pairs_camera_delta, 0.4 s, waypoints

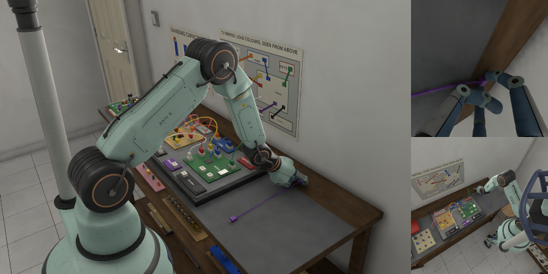R 321 158 1202, 66 46 59, 62 -78 -8, 31, tips 0 28 102, 18 10 146, -18 10 147. Base. Camera 758, -8 -87 -49

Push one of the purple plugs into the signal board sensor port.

grip=-21 thumb thumb_x=+0 thumb_y=+0 thumb_z=-1 index index_x=-13 index_y=-7 index_z=-2 middle middle_x=+12 middle_y=-7 middle_z=-1 | base forward=+0 left=+0 turn_left=+0.0
